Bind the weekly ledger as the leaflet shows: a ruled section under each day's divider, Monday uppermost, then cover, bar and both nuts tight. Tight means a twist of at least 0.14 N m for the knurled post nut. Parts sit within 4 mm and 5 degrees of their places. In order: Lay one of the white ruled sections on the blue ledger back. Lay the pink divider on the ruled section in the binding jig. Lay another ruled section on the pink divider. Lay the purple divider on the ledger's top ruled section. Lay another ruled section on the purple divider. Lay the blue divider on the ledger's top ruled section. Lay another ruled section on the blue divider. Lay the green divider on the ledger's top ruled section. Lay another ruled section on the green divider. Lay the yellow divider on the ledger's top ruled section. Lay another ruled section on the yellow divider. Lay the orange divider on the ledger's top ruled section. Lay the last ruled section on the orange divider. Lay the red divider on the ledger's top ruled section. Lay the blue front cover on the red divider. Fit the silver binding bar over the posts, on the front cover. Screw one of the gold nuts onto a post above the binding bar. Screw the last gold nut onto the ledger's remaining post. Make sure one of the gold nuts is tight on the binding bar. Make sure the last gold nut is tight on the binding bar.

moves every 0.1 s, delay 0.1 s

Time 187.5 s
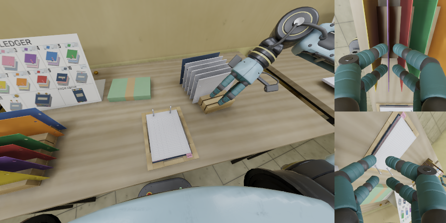C553 R547564316447581475458450424012t519472631i519501627m481501627r481473631e624535271 L375565265501600500479500598006t519511631i519489631m481489631r481511631e392521192

R512481513516485491500
R512484514515485491500
R512487515516485491500
R512491517516485491500
R512495520516485492500
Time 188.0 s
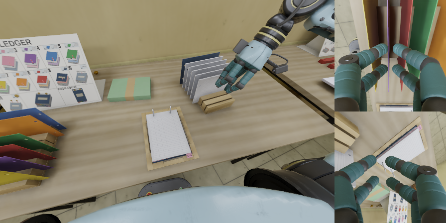C553 R551558323461591484471472408012t519473631i519501627m481501627r481473631e620527273 L375565265501600500479500598006t519511631i519489631m481489631r481511631e392521192

R511498521516485492500e493491507
R510500523516485492500
R509502523516485491500
R509503524516486491500
R509503524516486491500
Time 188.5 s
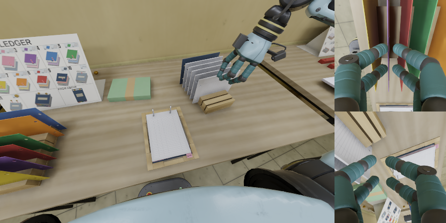C553 R556559332474597497490494401012t519473631i519501627m481501627r481473631e618523276 L375565265501600500479500598006t519511631i519489631m481489631r481511631e392521192

R509502524516485491500
R509502523516485491500
R509502523517485491500
R509502524517485492500
R509502524516485492500
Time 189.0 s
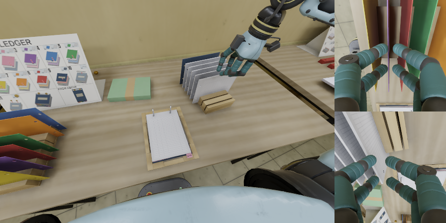C553 R559559342485598514511516402012t519473631i519501627m481501627r481473631e616521277 L375565265501600500479500598006t519511631i519489631m481489631r481511631e392521192

R509504523515486492500
R508507520514487493500
R507512515512490494500
R505515510509493496500
R504516505e505511500
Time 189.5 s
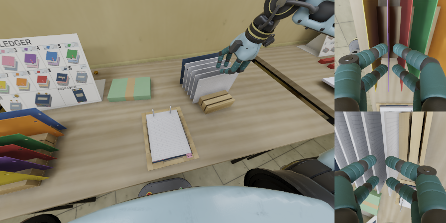C553 R562563350490595529529531409012t519473631i519501627m481501627r481473631e617523277 L375565265501600500479500598006t519511631i519489631m481489631r481511631e392521192

R502514501
hold
hold
hold
hold
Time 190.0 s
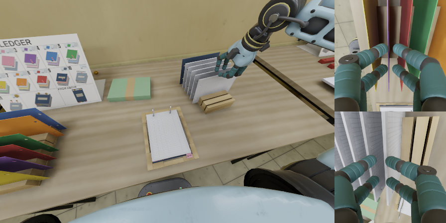C553 R562566351490595531530532410012t519473631i519501627m481501627r481473631e618525277 L375565265501600500479500598006t519511631i519489631m481489631r481511631e392521192

L501501498
L501503497
L501507496
L501510496
L501513497
L501515498
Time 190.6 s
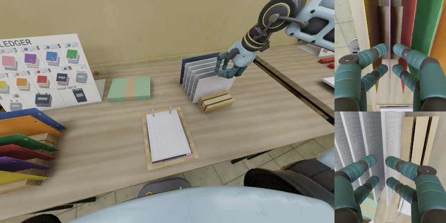C553 R562566351490595531530532410012t519473631i519501627m481501627r481473631e618525277 L376568264501600500479500598006t519511631i519489631m481489631r481511631e393521191

L501514499
L501512499
hold
hold
hold
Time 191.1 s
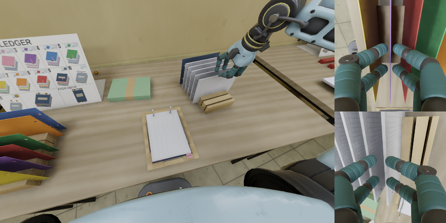C553 R562566351490595531530532410012t519473631i519501627m481501627r481473631e618525277 L376572264501600500479500598006t519511631i519489631m481489631r481511631e393522190

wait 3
Lt500495500i500504500m500504500r500495500
hold
Lt500495500i500504500m500504500r500495500
Lt500496500m500504500r500496500
Lt500495498i500506497m500506497r500494497
Lt500487493i500520489m500520489r500480489
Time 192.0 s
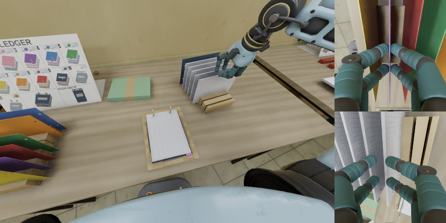C553 R562566351490595531530532410012t519473631i519501627m481501627r481473631e618525277 L376572264501600500479500598000t519506631i519492631m481492631r481506631e393522190

Lt500479487i500532479m500531479r500470479
Lt500478485i500534476m500533476r500467476
Li500533476r500468476
Lt500479486
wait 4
L501499498
hold
hold
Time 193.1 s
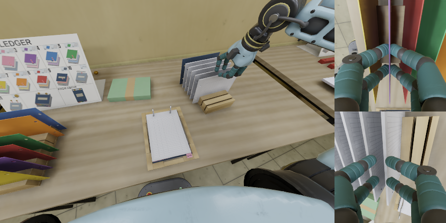C553 R562566351491595531530532410012t519473631i519501627m481501627r481473631e618525277 L376572264501600500479500598000t519505630i519493630m481494630r481505630e393522190

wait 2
L501497499
L500492499
L500483499
L500474499
L503465499
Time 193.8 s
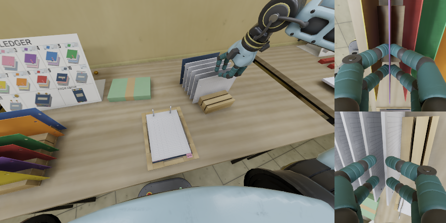C553 R562566351491595531530532410012t519473631i519501627m481501627r481473631e618525277 L376569264501600500479500598000t519505630i519493630m481494630r481505630e393521190

L508461500
L520461502
L533463506
L546467509
L555470511
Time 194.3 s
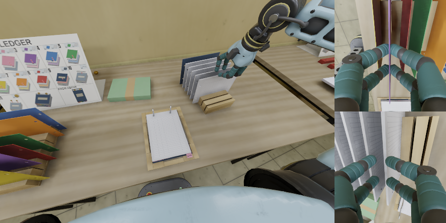C553 R562566351491595531530532410012t519473631i519501627m481501627r481473631e618525277 L382554265500600500479500598000t519504630i519493630m481494630r481505630e393518193

L561472513
L563474514
L565478514500499498500t500480488m500533476e510472519
L566482514499498497500
L568488514499497496500
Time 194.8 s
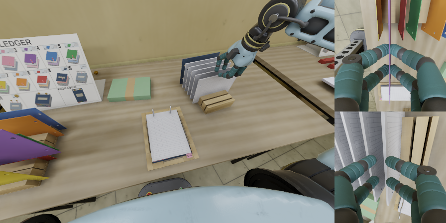C553 R562566351491595531530532410012t519473631i519501627m481501627r481473631e618525277 L406544271500600499479500598000t519504630i519493630m481494630r481505630e396509199

L568492514498497495500e516470524
L564497513497496493500e507479529
R500500499 L557501512496494491500e500487532
L545504511495491489500
L534505510493489487500e493497527
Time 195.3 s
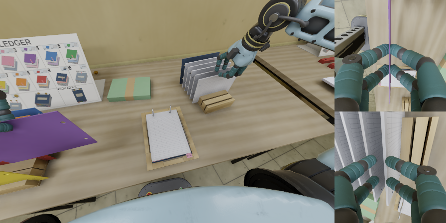C553 R562566351491595531530532410012t519473631i519501627m481501627r481473631e618525277 L431541276505600495474506596000t519504630i519493630m481494630r481505630e400499210

L526507509492488485500e489503525
L521509509491487485500
L519510509491486485500
L518510509491486485500
L519509508491486485500
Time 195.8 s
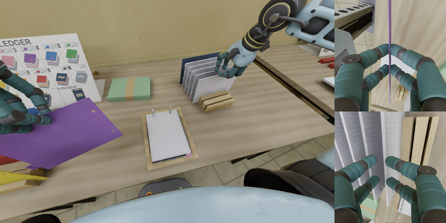C553 R562566351491595531530532410012t519473631i519501627m481501627r481473631e618525277 L442544280525596486460523589000t519504630i519493630m481494630r481505630e398499218

L519509508491486485500
L519509508491486485500
L519510509491486485500
L519510509491487485500
L519510508491487485500
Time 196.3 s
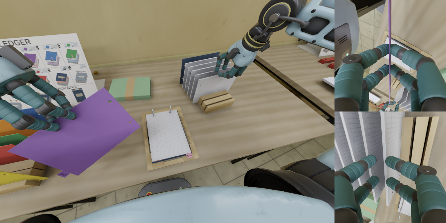C553 R562566351490595531530532410012t519473631i519501627m481501627r481473631e618525277 L450548283546587481451542576000t519504630i519493630m481494630r481505630e396500223

L519509508491486485500
L518509508491486485500i500533475m500533475
L518509508491486486500
L518510507491486486500
L518511507491486486500
